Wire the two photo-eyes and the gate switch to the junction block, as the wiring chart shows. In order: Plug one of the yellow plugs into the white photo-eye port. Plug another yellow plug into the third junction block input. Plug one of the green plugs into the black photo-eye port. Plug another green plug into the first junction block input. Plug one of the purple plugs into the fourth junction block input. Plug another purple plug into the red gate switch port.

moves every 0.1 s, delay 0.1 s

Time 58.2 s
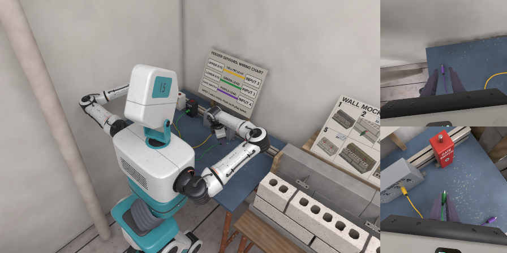C541 R546759513526595520513517402014e567679437 L416756575479596520570501572034e364706533

R480498529506485502500
R480498528506485502500
R479497528505485501500
R479498528505485501500
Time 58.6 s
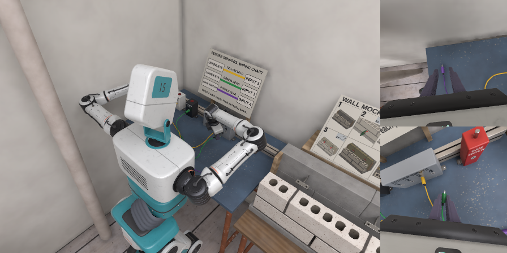C541 R539758524518593531532524408014e565682441 L416756575479596520570501572034e364706533

R479499528506486502500
R480501528506488503500
R481502529505490503500
R481504531505491503500
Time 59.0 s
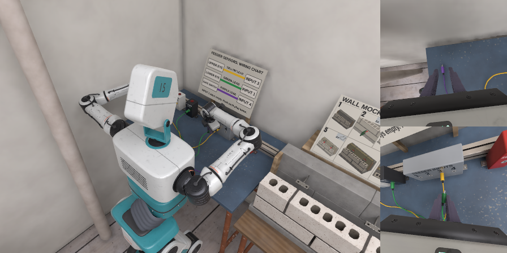C541 R529758538507591542550533420014e562686446 L416756575479596520570501572034e364706533

R482507531505492503500
R483509530505492504500
R485510529505492504500
R488513528504493503500
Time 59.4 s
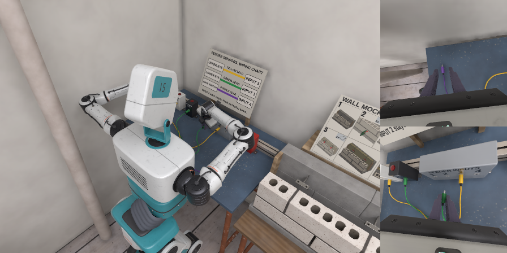C541 R521762551497588548558541429014e557692453 L416756575479596520570501572034e364706533

R492515527503494502500
R497516524502496501500
R502515521501497500500
R505509516
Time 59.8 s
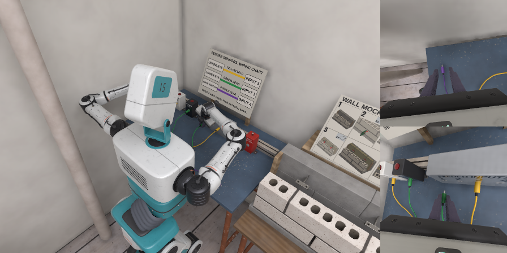C541 R518767561491586550562544435014e551701459 L416756575479596520570501572034e364706533

R507503511
R505501505
hold
R500500500
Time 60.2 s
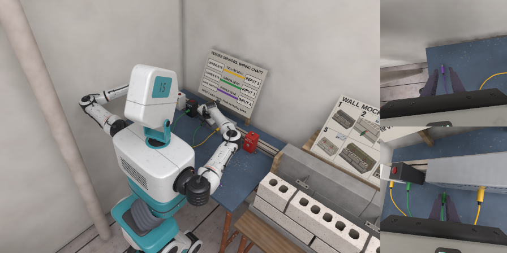C541 R521770567490586550563544436014e547704462 L416756575479596520570501572034e364706533

hold
R501500500
R502499501
R503499502
R503500503
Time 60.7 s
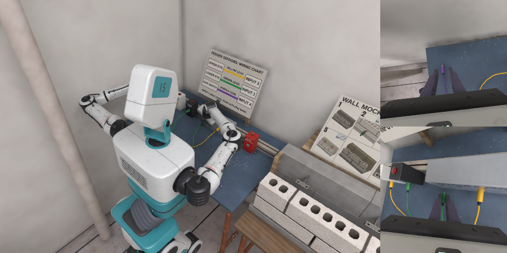C541 R521770567490586550563544436014e547704462 L416756575479596520570501572034e364706533

R503500503499500500500
R503500503
R503500503
R502500502
